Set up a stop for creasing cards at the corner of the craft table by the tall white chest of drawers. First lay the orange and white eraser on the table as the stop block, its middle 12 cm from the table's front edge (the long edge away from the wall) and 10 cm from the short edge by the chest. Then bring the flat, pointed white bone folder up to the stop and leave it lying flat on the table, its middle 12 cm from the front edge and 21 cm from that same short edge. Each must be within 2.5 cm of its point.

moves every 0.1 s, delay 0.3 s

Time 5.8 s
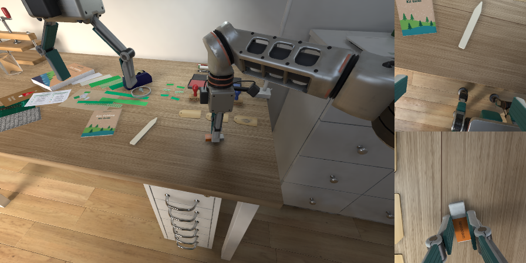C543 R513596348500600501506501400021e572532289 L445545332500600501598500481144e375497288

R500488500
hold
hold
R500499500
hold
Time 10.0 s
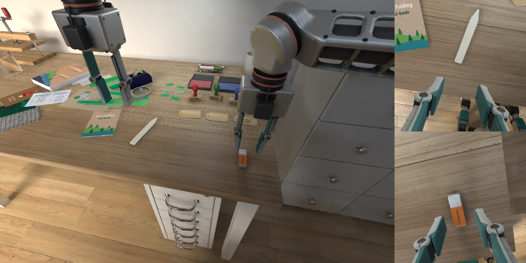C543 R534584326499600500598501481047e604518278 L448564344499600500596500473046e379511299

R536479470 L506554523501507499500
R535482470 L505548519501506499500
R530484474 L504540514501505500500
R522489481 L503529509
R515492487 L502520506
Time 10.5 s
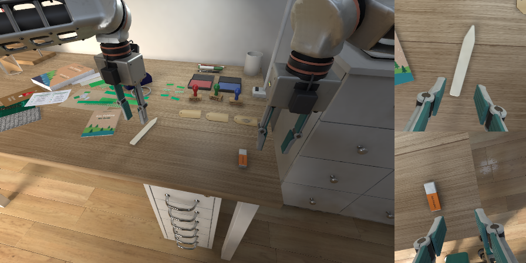C543 R547574315499600501598501482047e617513269 L451587354500600499593500463046e383526305

R508497493 L501511504
hold
hold
hold
hold
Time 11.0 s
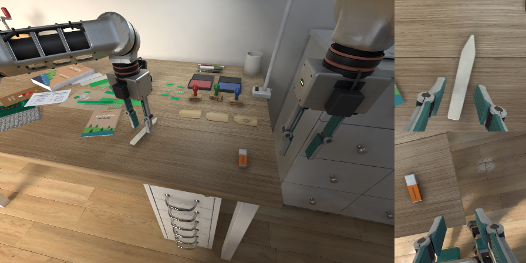C543 R553571310499600500598501481047e623512263 L452595357499600500592501461046e385531307

L500505502
L501509504
L502511504
R500500500 L502510503
hold
L500503501
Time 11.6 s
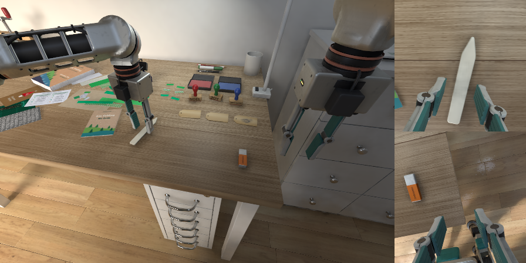C543 R553571310499600500598501482047e623512263 L452598358499600500592501461046e385533307

hold
L500501500500500500464
hold
hold
L500500500
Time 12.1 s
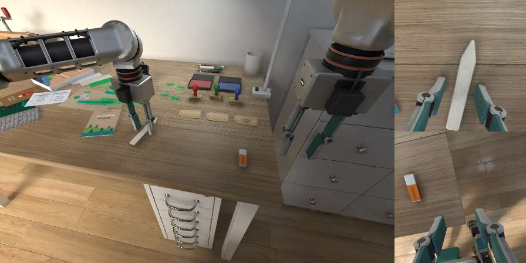C543 R553571310499600500598501481047e623512263 L452599359499600500592501461044e385534308

L500499500
L500492500
L500485500
L500479500
L500479500
L500483500
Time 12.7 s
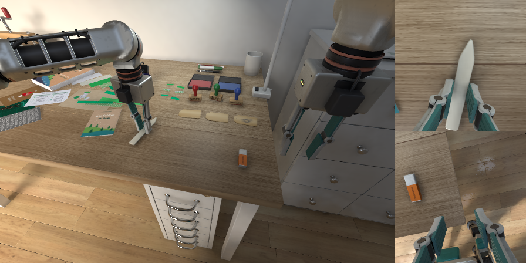C543 R553571310499600500598501481047e623511263 L452598359499600500592501461021e385533307

L500488500
L500493500
hold
L500499500
hold
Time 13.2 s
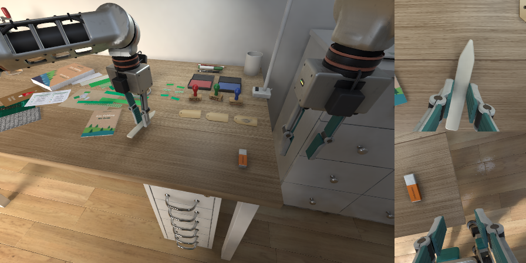C543 R553571310499600500598501481047e623512263 L452591359499600500592501461021e386529307

hold
L511500495500505499500
L523500489500511499500
L536500483500521500500
L541500480500530500500
L544500479500536500500
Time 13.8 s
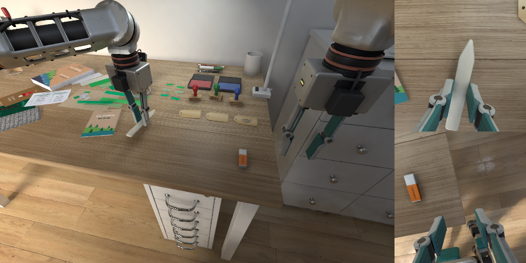C543 R553571310499600500598501481047e623512263 L454590358500600500591500458021e387529308

L545501478500538500500
L545501478500538500500
L545500478500538500500
L545500478500538499500
L544500478500538499500
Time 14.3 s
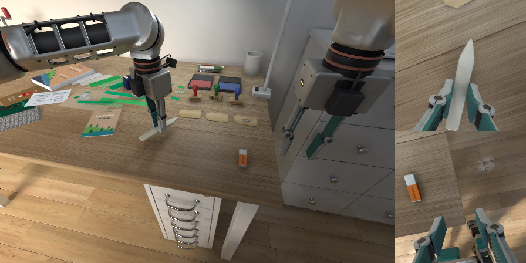C543 R553571310500600500598500481047e623512263 L472590349500600500562501422021e398531312

L545500478500538499500
L544501478500537500500
L540505480500532500500
L535510482500526500500
L525517487500516499500
